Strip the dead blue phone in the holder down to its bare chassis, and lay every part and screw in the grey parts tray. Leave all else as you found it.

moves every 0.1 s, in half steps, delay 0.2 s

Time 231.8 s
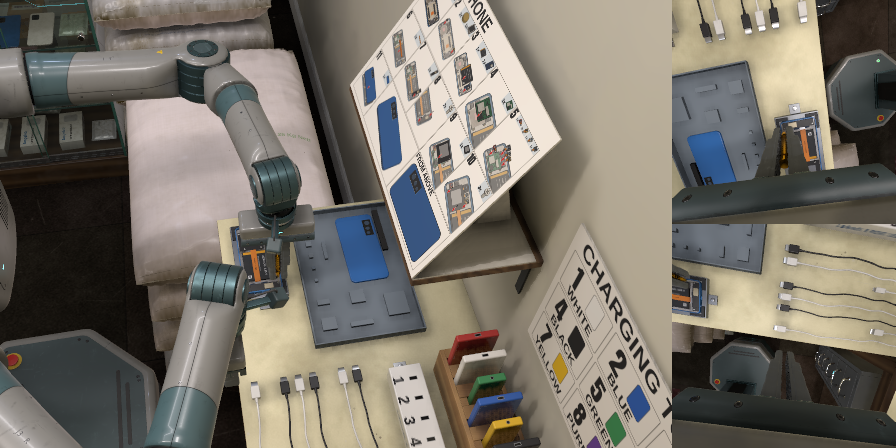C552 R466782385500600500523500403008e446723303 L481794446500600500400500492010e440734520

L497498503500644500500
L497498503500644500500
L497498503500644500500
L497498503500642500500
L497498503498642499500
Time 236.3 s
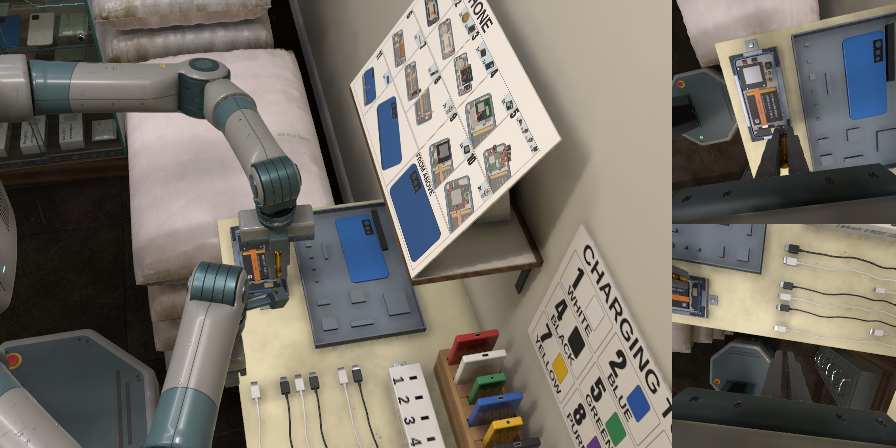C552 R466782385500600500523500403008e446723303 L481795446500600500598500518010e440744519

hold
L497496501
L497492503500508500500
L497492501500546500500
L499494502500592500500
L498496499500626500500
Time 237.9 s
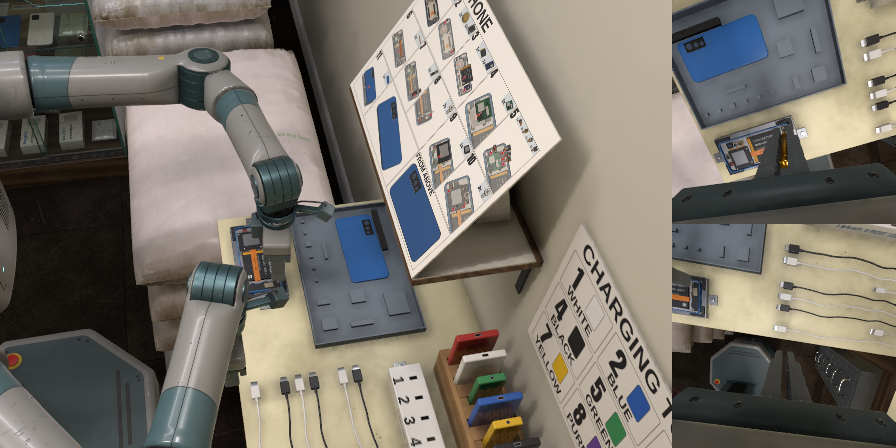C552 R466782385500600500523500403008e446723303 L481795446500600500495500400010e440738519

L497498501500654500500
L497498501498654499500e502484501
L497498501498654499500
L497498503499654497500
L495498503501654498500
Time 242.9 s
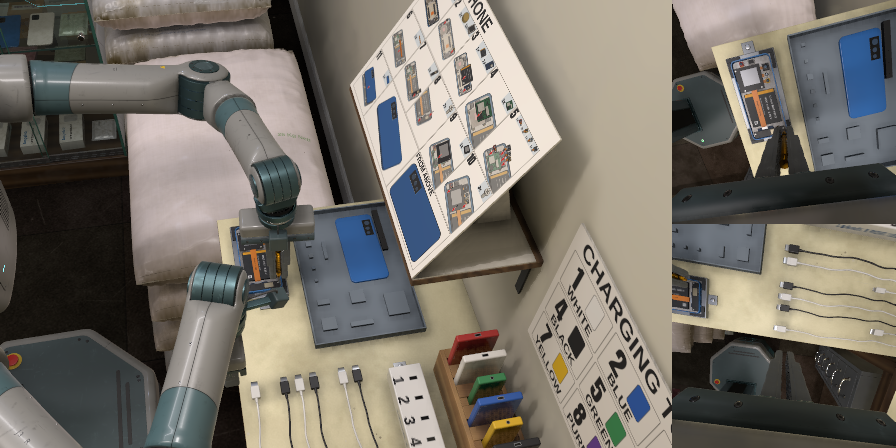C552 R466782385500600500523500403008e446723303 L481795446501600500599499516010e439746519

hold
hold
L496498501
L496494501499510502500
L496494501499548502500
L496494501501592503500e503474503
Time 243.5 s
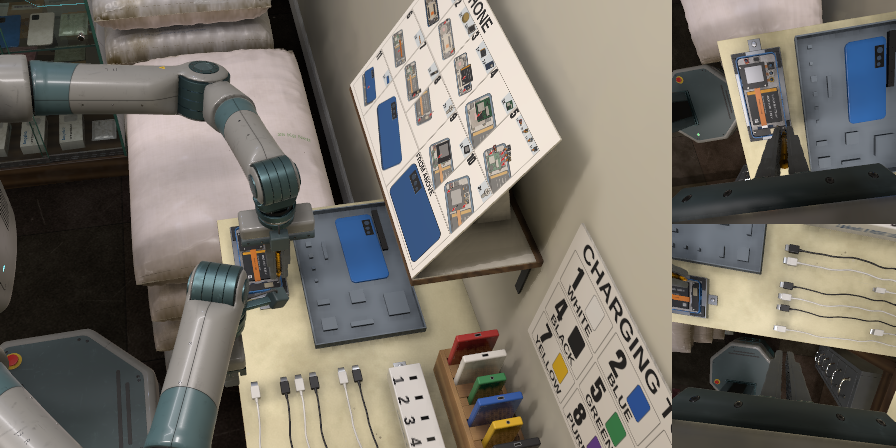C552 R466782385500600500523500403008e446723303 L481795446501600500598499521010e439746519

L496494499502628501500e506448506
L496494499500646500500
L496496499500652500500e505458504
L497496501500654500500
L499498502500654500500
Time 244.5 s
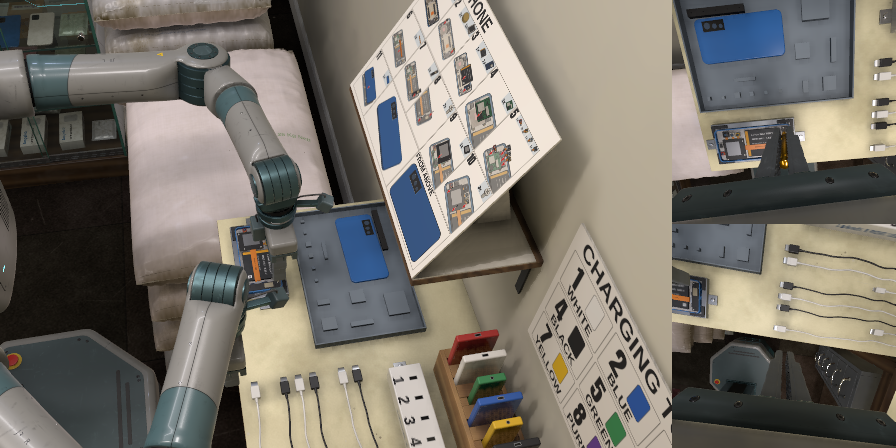C552 R466782385500600500523500403008e446723303 L481795446500600500516500401010e440736520

L497498501500654500500
L498498499500654500500
L497498501500654500500
L497498501501654498500e500492500
L496498501501654498500
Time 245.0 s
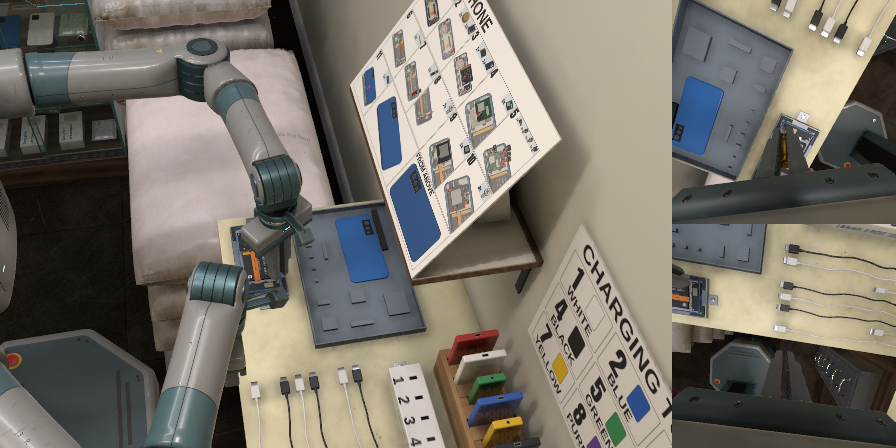C552 R466782385500600500523500403008e446723303 L481795446500600500423500436010e440734521

L496498501501654498500
L497498501500654500500
L497498501500654500500e499494502
L497498501500654500500
L497498503500654500500
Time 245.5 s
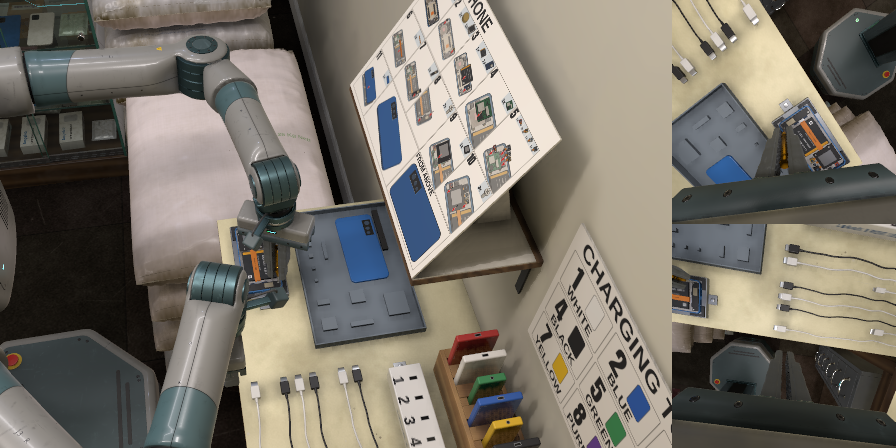C552 R466782385500600500523500403008e446723303 L481795446500600500406500535010e440732521

L497498503500654500500e499494502
L497500503500654500500
L497500503500654500500
L497500503500654500500
L497498503500654500500e499496502
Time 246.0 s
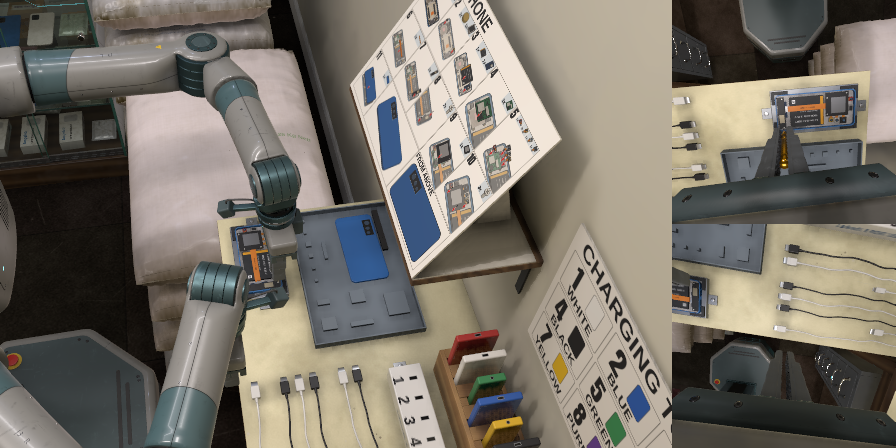C552 R466782385500600500523500403008e446723303 L481795446500600500483500599010e440731521

L497498501500646500500
L497502501500608500500
L497504501500556500500
L497504501500482500500
L497504501500418500500e501504496
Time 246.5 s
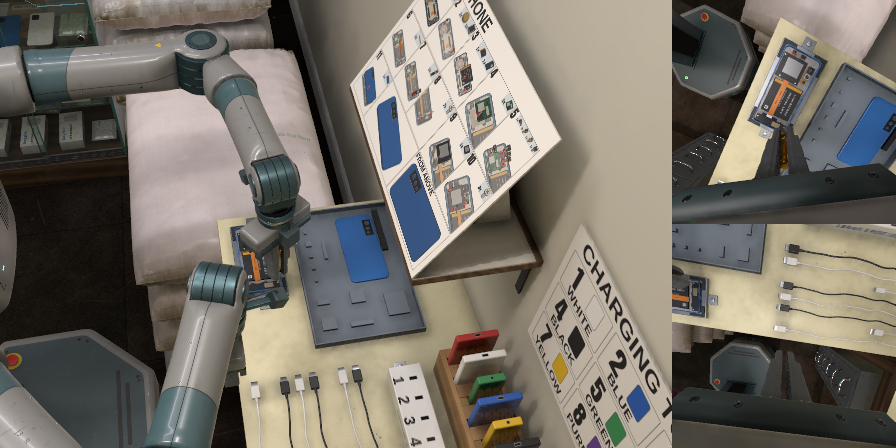C552 R466782385500600500523500403008e446723303 L481795446500600500573500569010e440730521

L497504501498374499500
L497504501498354499500
L498504499498348499500
L496504499499344502500e502506492
L496504499499344502500
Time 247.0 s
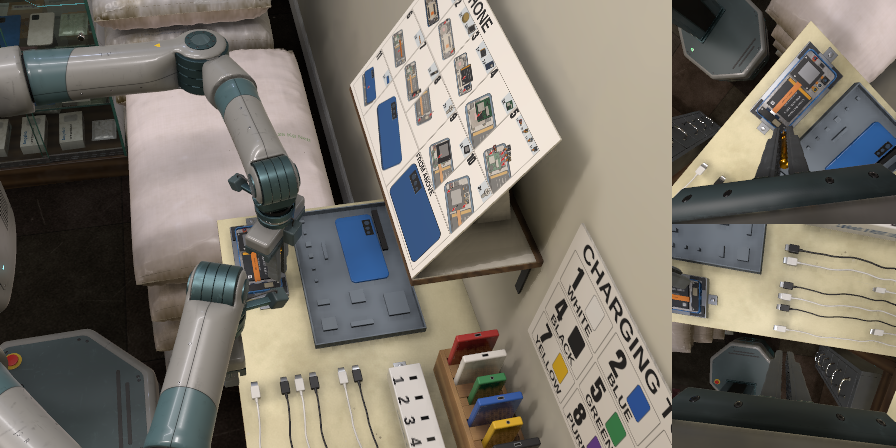C552 R466782385500600500523500403008e446723303 L481795446501600500536500593010e440730521

L498506499500344500500
L498506499500344500500
L498506499500344500500
L498506499498342499500
L498506499498342499500e502510494
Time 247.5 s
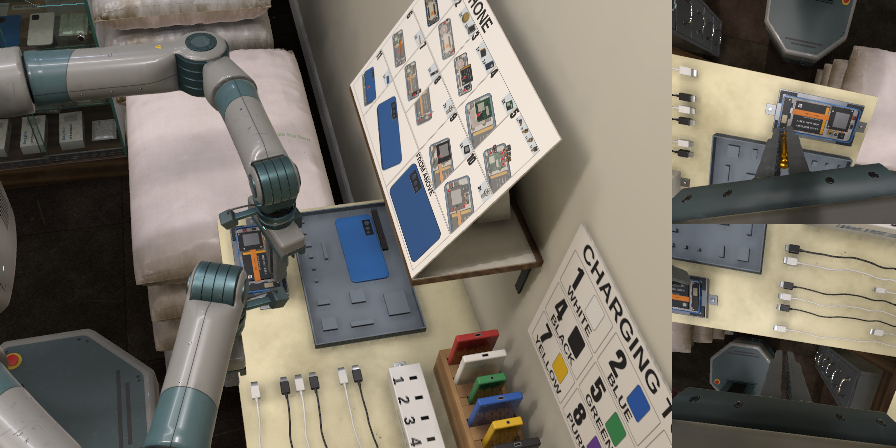C552 R466782385500600500523500403008e446723303 L481795446500600500438500579010e440731521

L498506499498342499500
L500506500498344499500
L500506500498344499500
L500506500498344499500
L500506500498344499500
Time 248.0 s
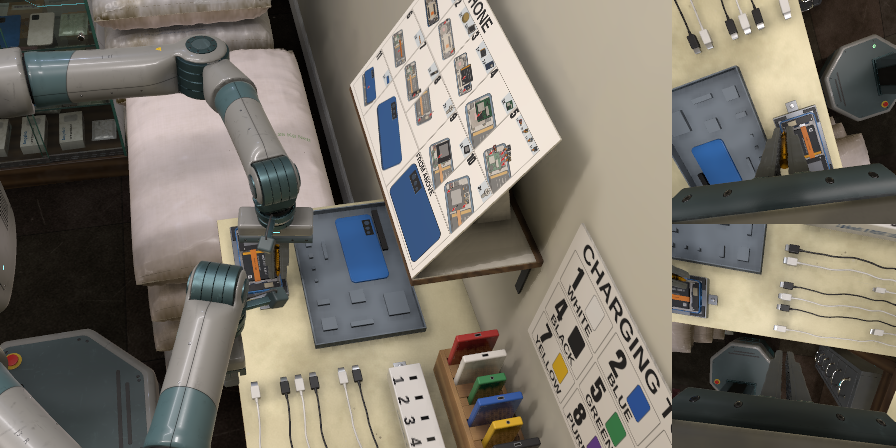C552 R466782385500600500523500403008e446723303 L481795446500600500401500486010e440733521

L500506500498344499500e498516499
L499506502498342499500
L499506502498342499500
L499506502498342499500
L497504501498344499500e498518499
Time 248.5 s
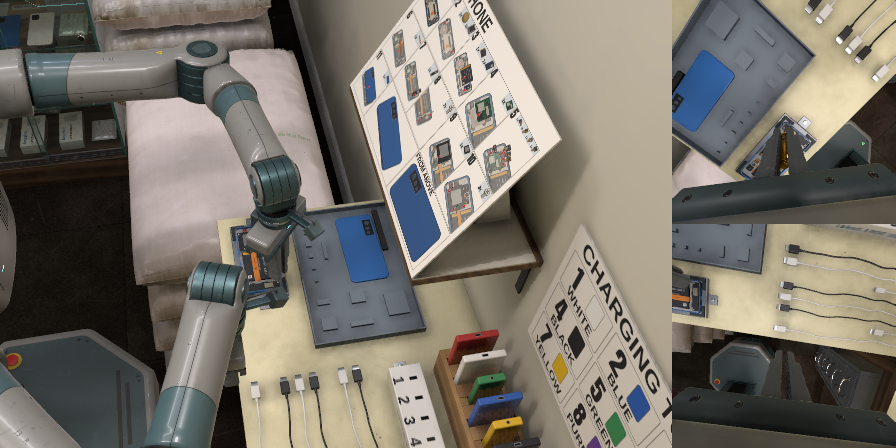C552 R466782385500600500523500403008e446723303 L481795446500600500462500408010e440735520

L497504501498344499500
L497504501498344499500
L497504501498344499500e499520496
L497504501500342500500
L497504501500342500500
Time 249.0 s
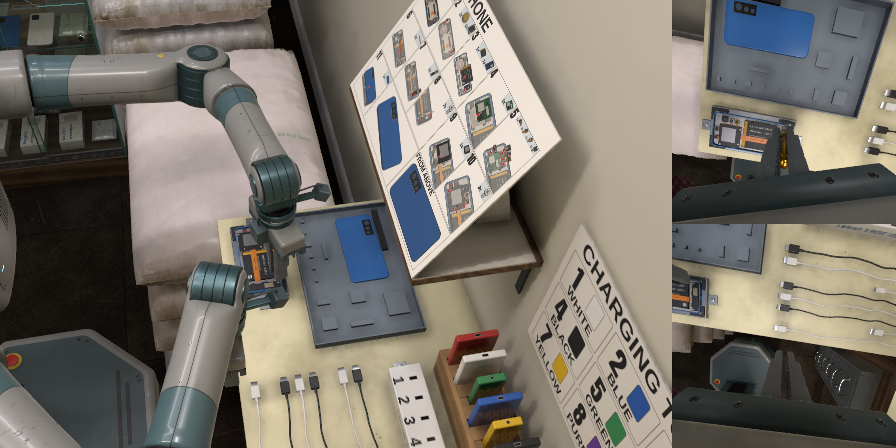C552 R466782385500600500523500403008e446723303 L481795446501600500552500415010e440738520

L498504499498350499500e499516496
L498504499498390499500
hold
L498504499498470499500
hold
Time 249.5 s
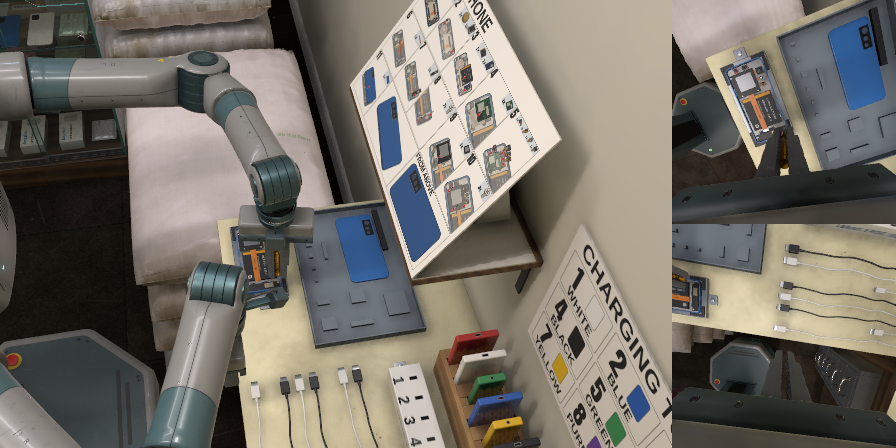C552 R466782385500600500523500403008e446723303 L481795447500600500600500507010e440741520

hold
hold
hold
L497500501
L497496501500506500500
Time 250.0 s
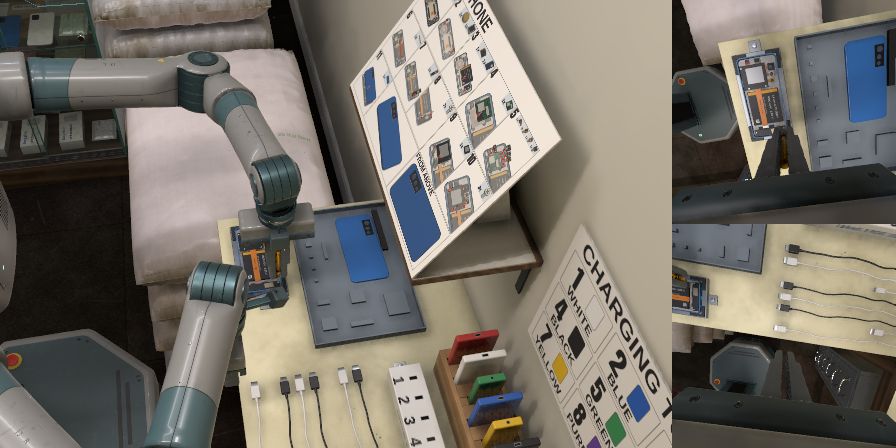C552 R466782385500600500523500403008e446723303 L481795446500600500598500520010e440741520

L497496501500546500500
L498496499500590500500
L498496499501626498500
L498496499500644500500
L498498499500652500500e502482501
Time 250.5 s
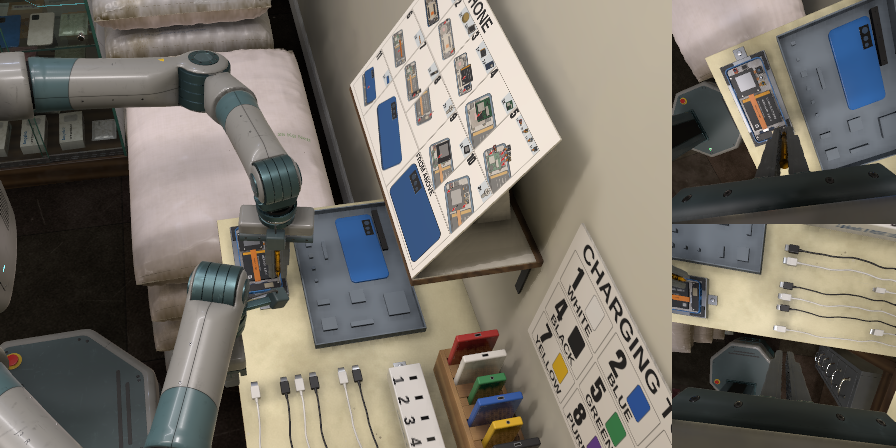C552 R466782385500600500523500403008e446723303 L481795446500600500600500492010e440740520

L497498501500654500500
L497498501500654500500
L497496501500654500500
L496498501500654500500
L497498501500654500500e503484497
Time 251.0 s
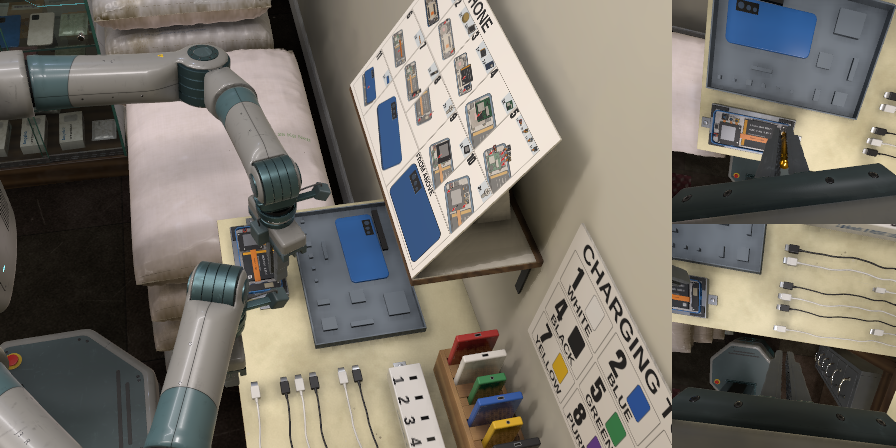C552 R466782385500600500523500403008e446723303 L481794446500600500545500411010e440737520

L498498499500654500500
L500498500500654500500
L498498499500654500500
L497498501501654498500
L496498501501654498500e499492502
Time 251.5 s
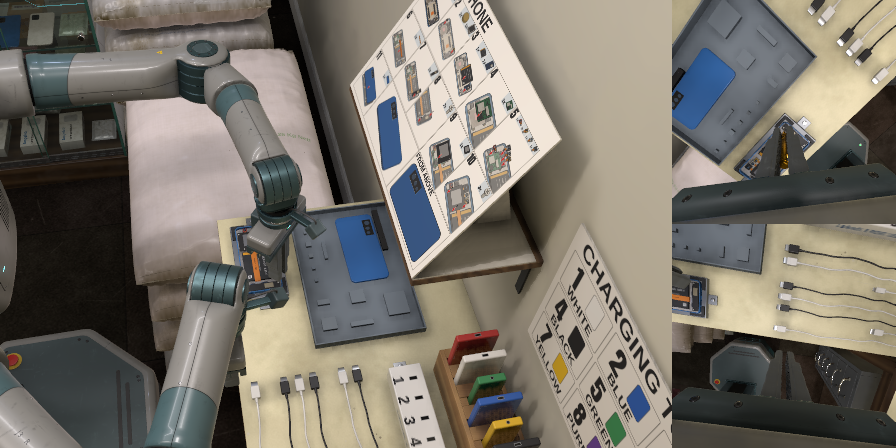C552 R466782385500600500523500403008e446723303 L481794446500600500446500416010e440735520

L497498501500654500500
L497498501500654500500
L497498501500654500500
L497498501500654500500e499492502
L495498503500654500500
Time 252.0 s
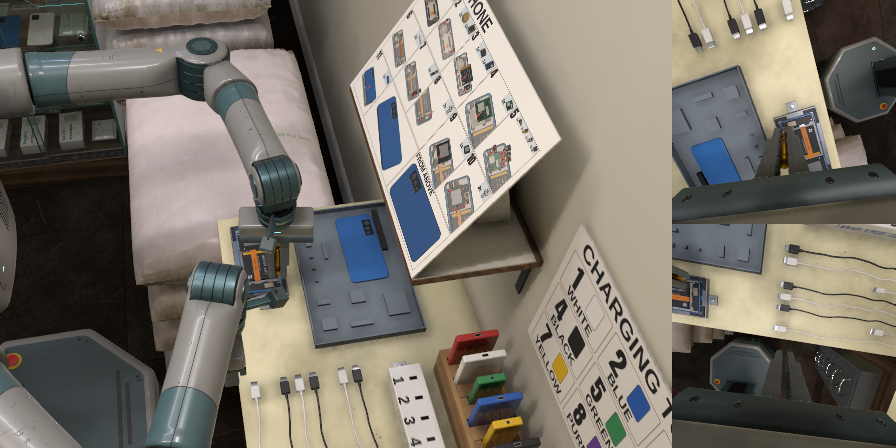C552 R466782385500600500523500403008e446723303 L481794446500600500400500505010e440733520

L497498503500654500500
L497498503500654500500
L497498503498654499500e499494504
L497498503498654499500
L497498501498654499500
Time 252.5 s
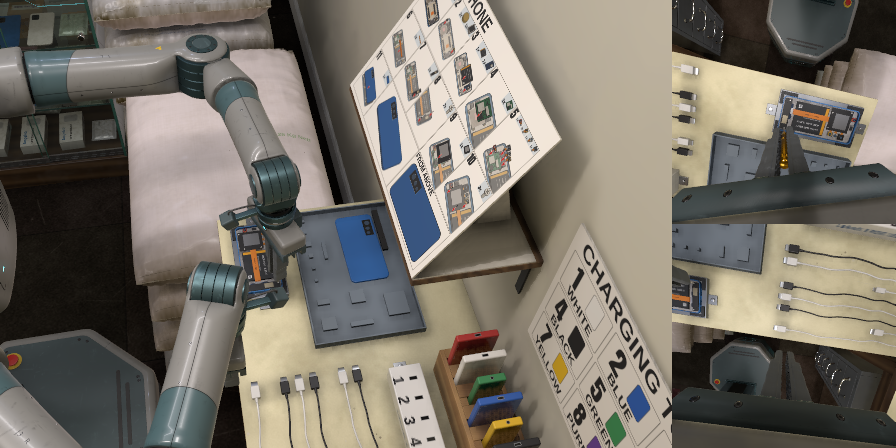C552 R466782385500600500523500403008e446723303 L481795446500600500454500589010e440732521

L497498501500654500500
L499498502500654500500e500494500
L499500502500646500500
L497502501500608500500
L497504501500556500500
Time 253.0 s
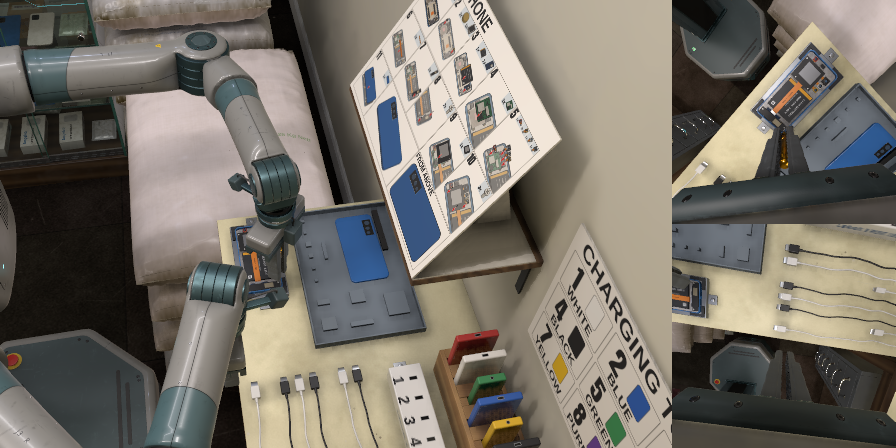C552 R466782385500600500523500403008e446723303 L481795446500600500554500584010e440731521

L497504501500484500500
L497504501500424500500
L497504501500384500500e501504496
L496504501500366500500
L497504501500360500500
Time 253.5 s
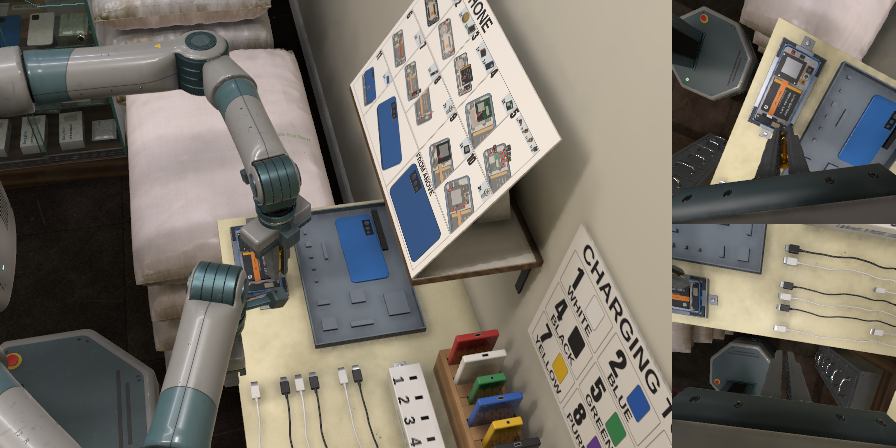C552 R466782385500600500523500403008e446723303 L481795446500600500569500572010e440730521

L497504501500358500500
L497504501500356500500
L497504501500354500500
L497504501500354500500e502508494
L498504499500356500500
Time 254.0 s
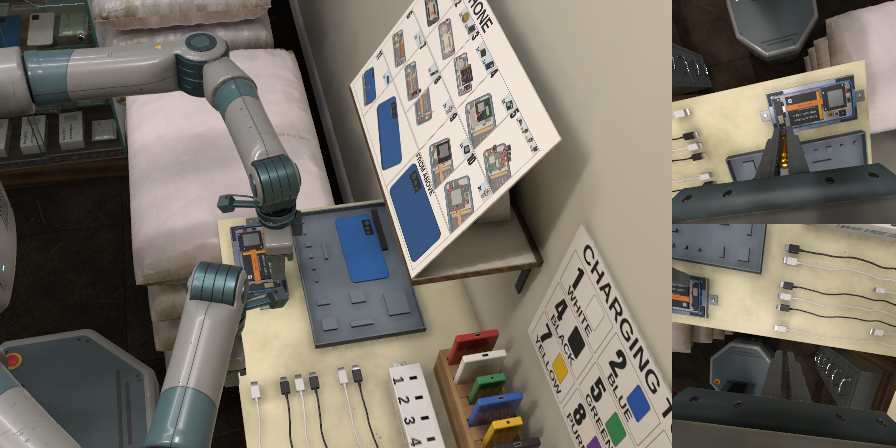C552 R466782385500600500523500403008e446723303 L481795446500600500476500597010e440731521

L498504499500356500500
L498504499500356500500
L498504499498356499500
L497504501498356499500e501512496
L497504501498354499500
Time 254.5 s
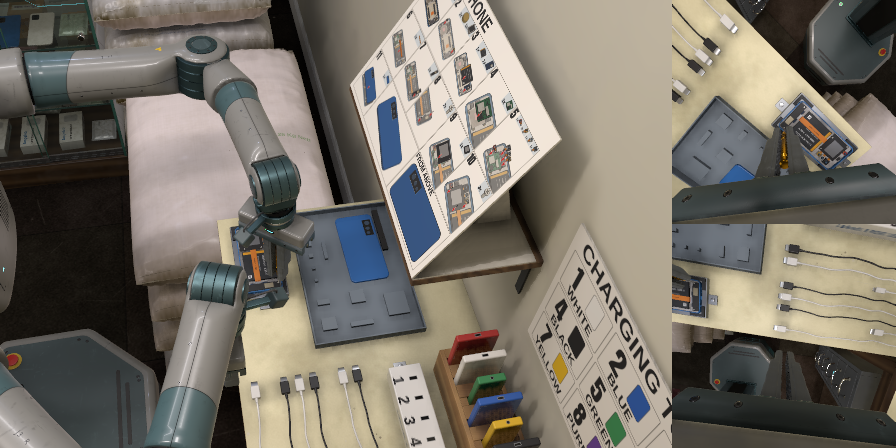C552 R466782385500600500523500403008e446723303 L481795446500600500406500535010e440733521

L497504501497354501500
L497504501497354501500
L497504501499356502500
L497504501499356502500e499512497
L497504501500356500500
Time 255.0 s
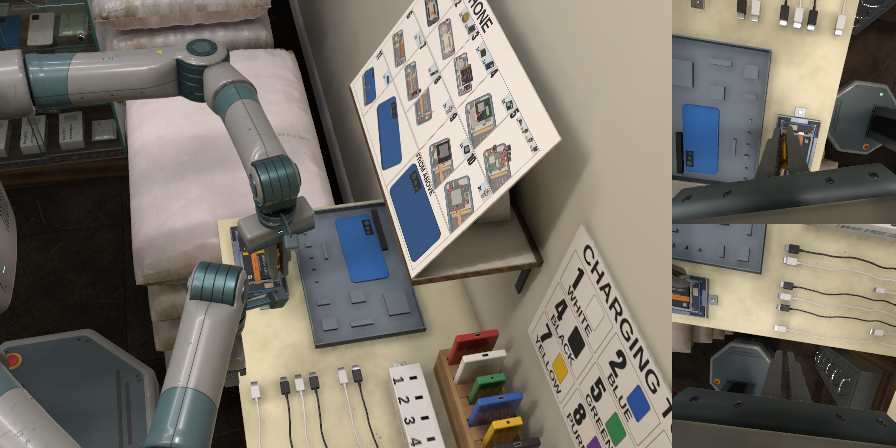C552 R466782385500600500523500403008e446724303 L481795446500600500418500443010e440735521

L496504501500356500500
L496504501500356500500
L497504501498356499500
L497504501498362499500
L497504501498398499500e498514499
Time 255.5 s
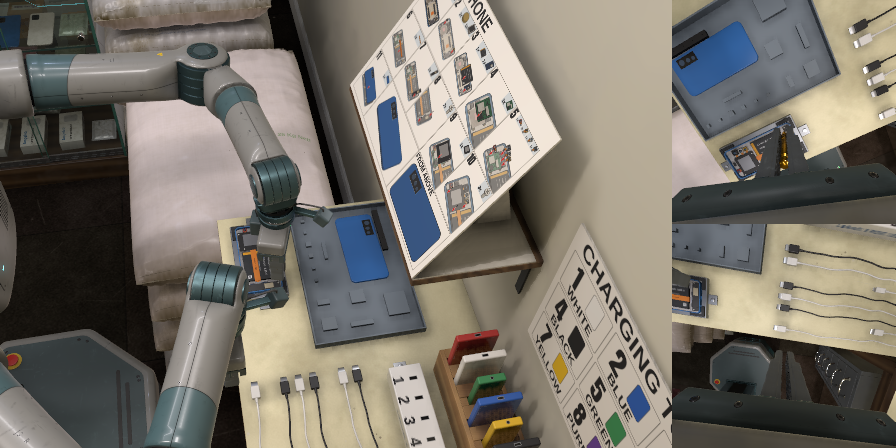C552 R466782385500600500523500403008e446723303 L481795446500600500500500400010e440736520

L497504501500438500500
hold
hold
hold
hold
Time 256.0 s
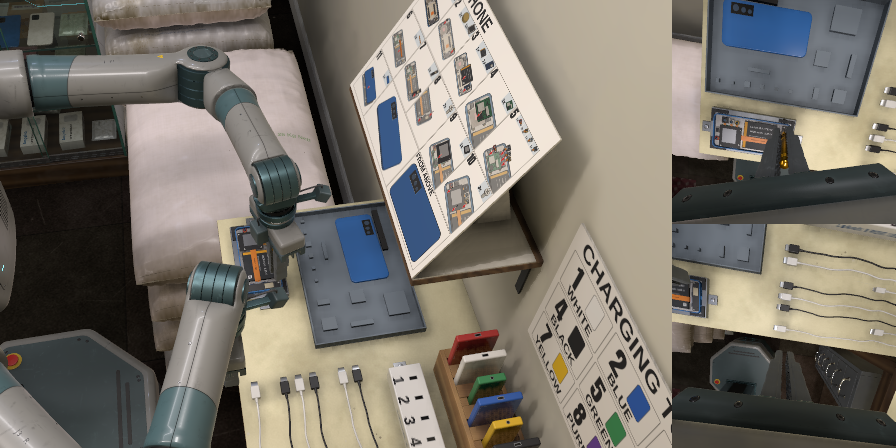C552 R466782385500600500523500403008e446723303 L481795446500600500551500414010e440738520

L498504499498542499500
L498504499500586500500
L498504499500622500500
L498506499500622500500
L498506499500556500500e499498502
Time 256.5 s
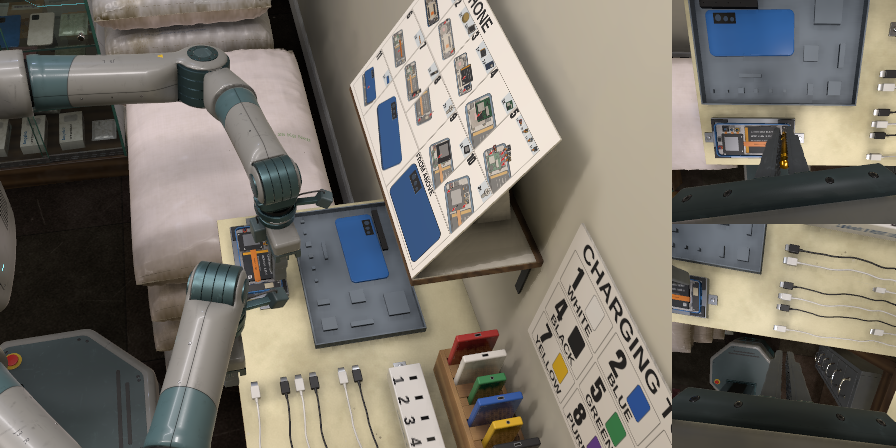C552 R466782385500600500523500403008e446723303 L481795446500600500528500404010e440738520

L496506499500472500500
L496504501498406499500
L497504501498372499500
L497502501498358499500e498516499
L497500501500352500500
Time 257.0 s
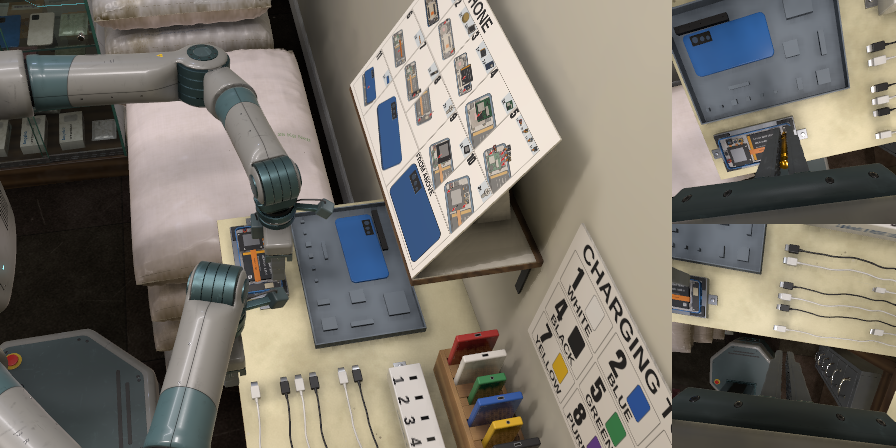C552 R466782385500600500523500403008e446723303 L481795446500600500520500402010e440737520

L496498501500350500500
L496498501500348500500
L496496501498348499500e499516497
L495490503498358499500
L492476510500400500500
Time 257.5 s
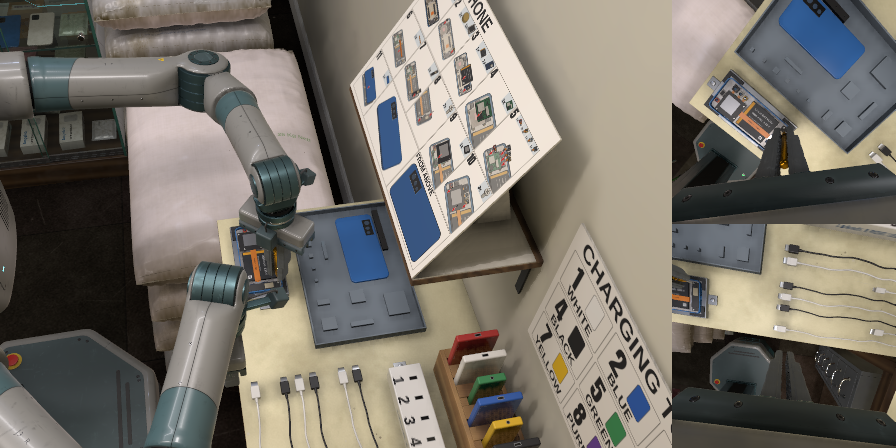C552 R466782385500600500523500403008e446723303 L481795446500600500593500463010e440740520

R497498503 L486462523500454500500e496482520
R499500515 L468454555500508500500e485454560
R500504532501500498500 L446454588500542500500e468450597
R502510566499500496500 L430460618500564500500e453444624
R504514598500500494500 L418466635499574502500e436446639
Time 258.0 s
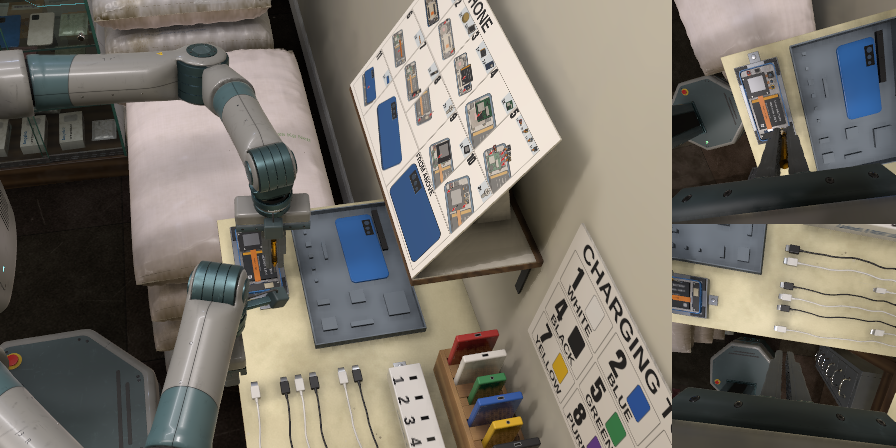C552 R466782385500600500523500403008e446723303 L478789451501600500600499508010e439739523

R507520622501500492500 L411470644499578502500e422454643
R511522636502500492500 L406472646501580503500
R511524642503500490500 L404474646501580503500
R509524646503500490500 L406472646501580503500
R509524646503500490500 L408472647501580503500
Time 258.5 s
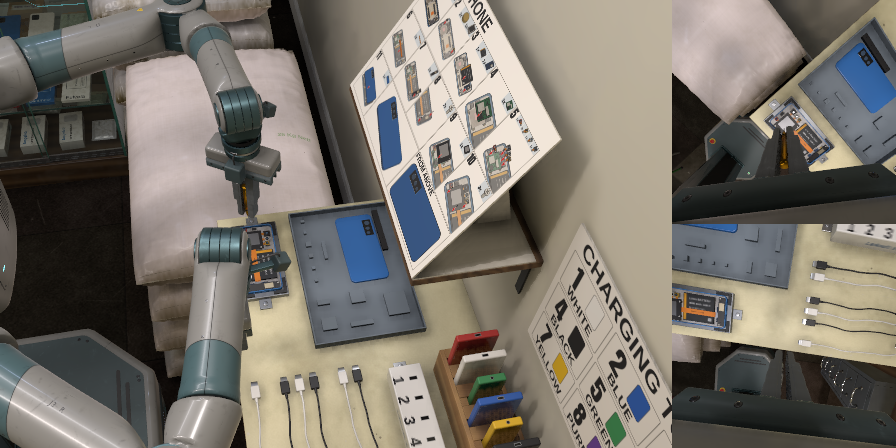C552 R468786405504600500523499403008e457724318 L463783477501600500592499460010e427729550

R509524648503500490500 L408472649501580503500
R509524648503500490500e540510641 L408472649501580503500
R509524648503500490500e532510647 L409470645502580501500
R509524646503502490500 L414472630502574501500e367488585
R509524646503502490500 L424476612502564501500
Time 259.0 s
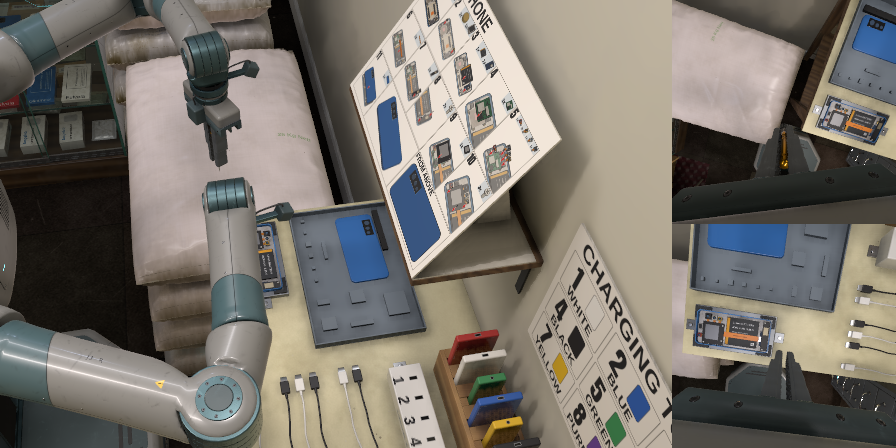C552 R470791434510600501522499403008e469727346 L446778506501600499558499419010e404727574

R509522640503500490500 L442482582501548503500
R507526626505500491500 L461488555501534503500
R505526594504500493500 L478494529
R505524563
R502516532 L495496503
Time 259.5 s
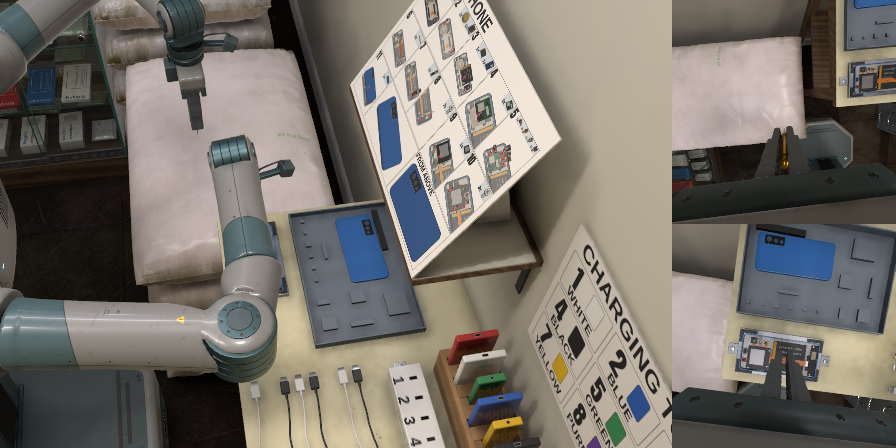C552 R472796462515599502521499402008e472729374 L434775525500600499525499403010e381726588

R500508513501500496500
hold
hold
hold
hold
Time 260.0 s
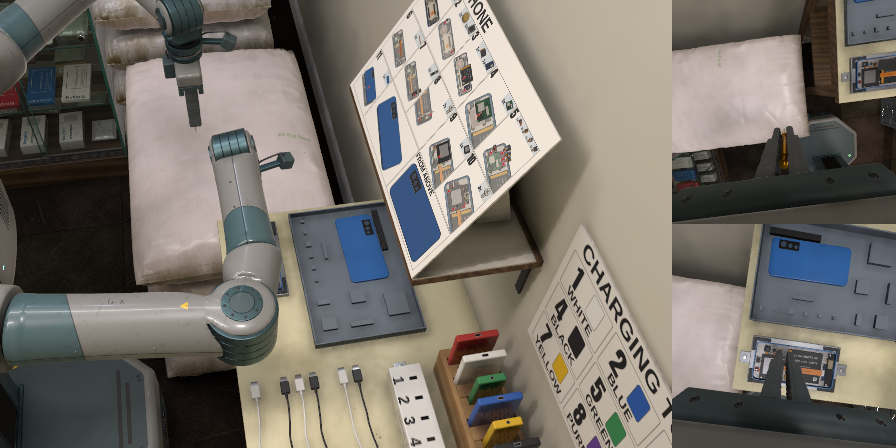C552 R473799468517598503521499402008e472731381 L433774526500600500523500403010e379725589

hold
hold
R500498494 L500498494
hold
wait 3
R499500497
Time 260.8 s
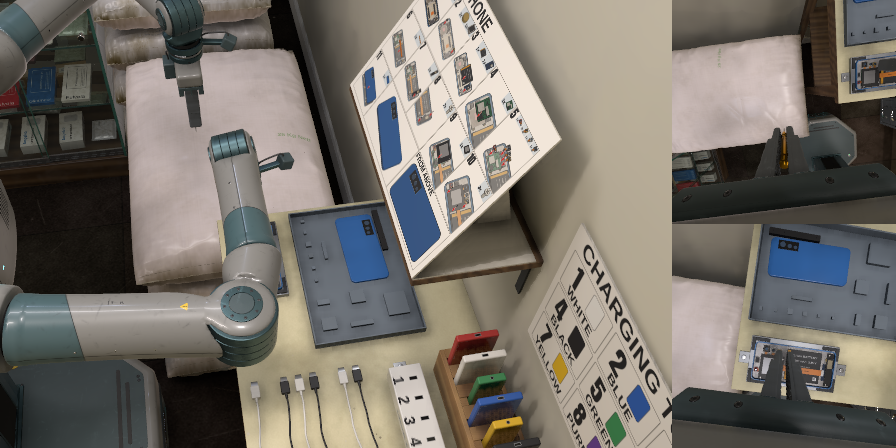C552 R473799467517598503521499402008e472731381 L433774526500600500523500403010e380726588

R499506497
R501512498
R501514498
R501514498
R499510497
R499508497
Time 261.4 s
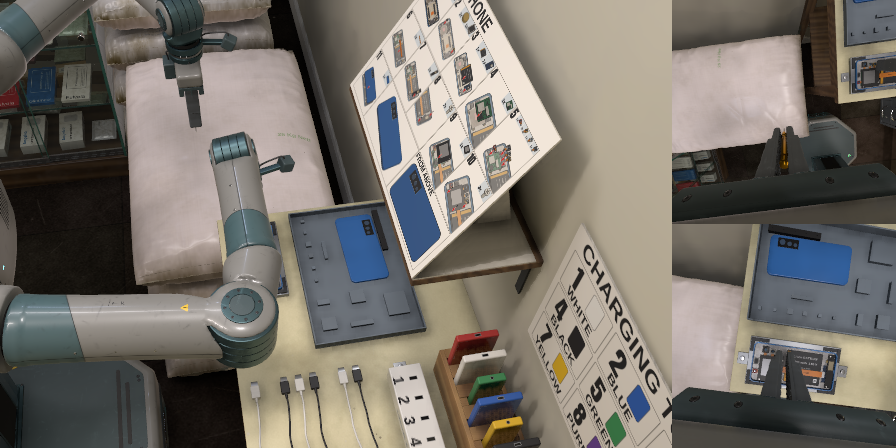C552 R473801467517598503521499402008e472732381 L433774526500600500523500403010e380726588

hold
hold
hold
R498498499502500501503
R498498499502500501503
R499498497502500501496
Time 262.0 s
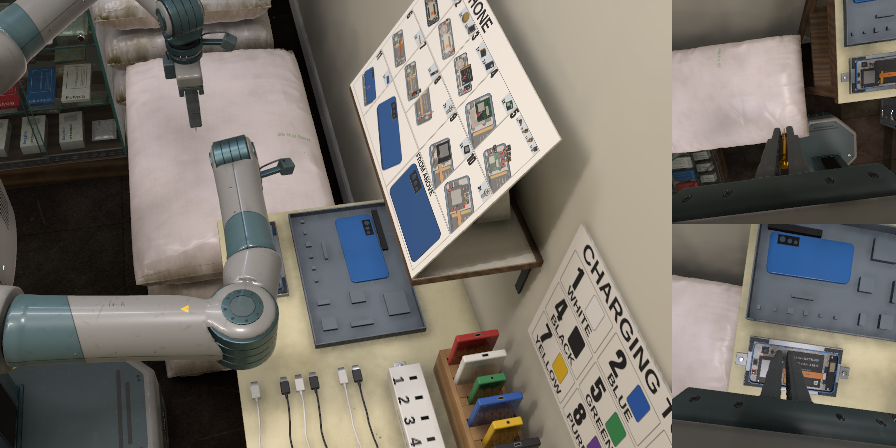C552 R473802467517598503521499402008e472733381 L433774526500600500523500403010e380726588

R499498497500500500500
hold
hold
hold
hold
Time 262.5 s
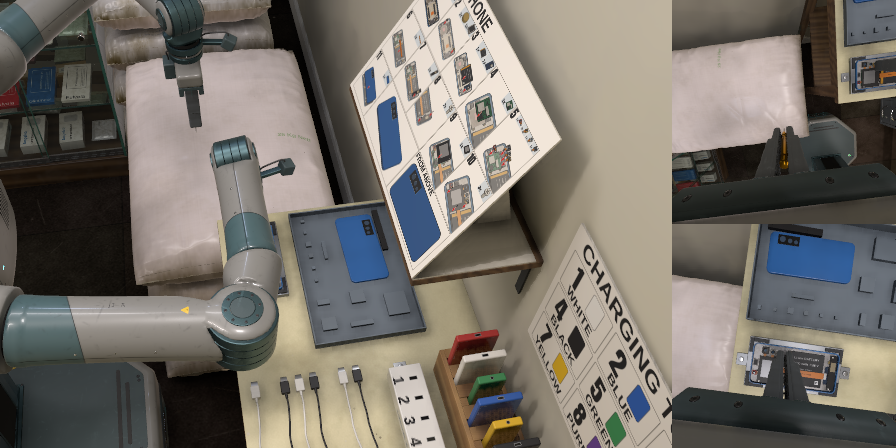C552 R473802467517598504521500402003e472733381 L433774526500600500523500403010e380726588

R499498497500500500506
hold
hold
hold
hold
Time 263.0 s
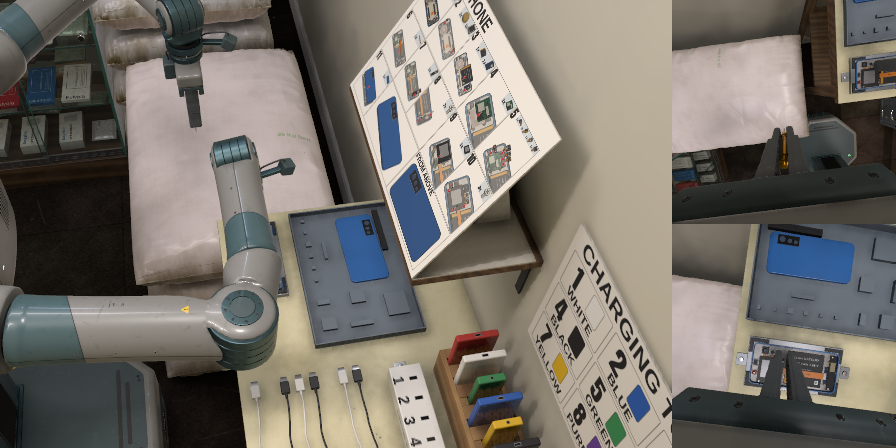C552 R473802467517599503521500402009e472733381 L433774526500600500523500403010e380726588

hold
R499500497500500500503
R499500497500500500503
R499500497500500500495
hold
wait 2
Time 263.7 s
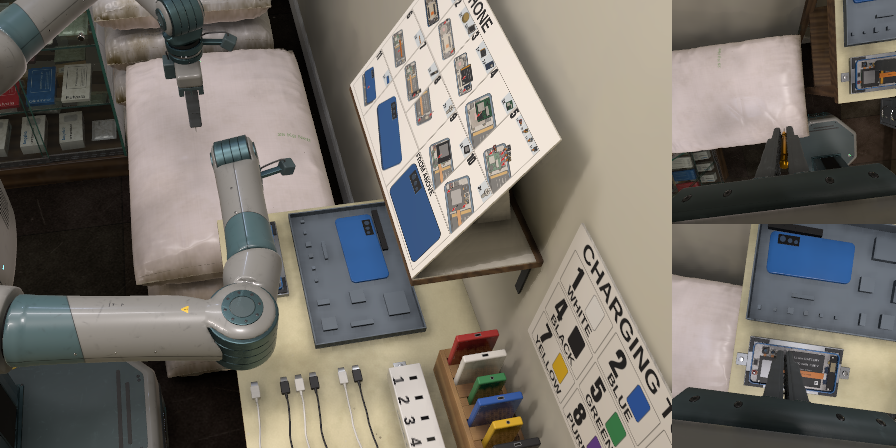C552 R473802467517599503521500402003e472733381 L433774526500600500523500403010e380726588

hold
hold
R499500497501500498506
hold
hold
R499500497500500500500
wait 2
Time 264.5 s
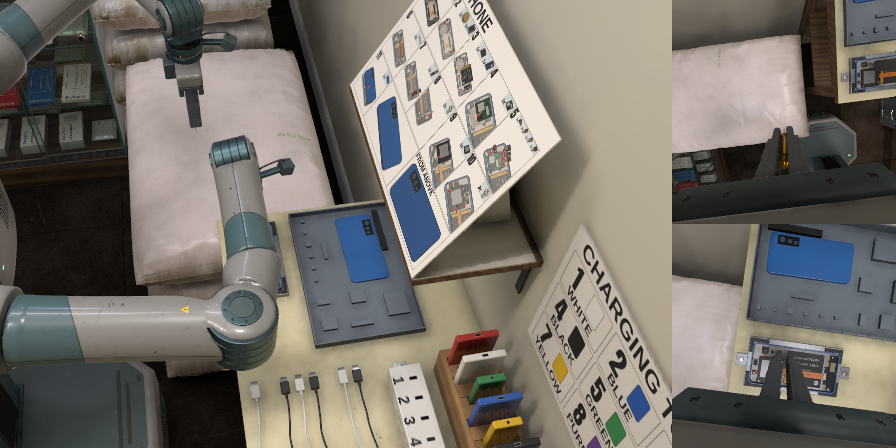C552 R473802467517598503521500402009e472733381 L433774526500600500523500403010e380726588

R499500497500500500503
R499500497500500500503
R498500499500500500495
hold
hold
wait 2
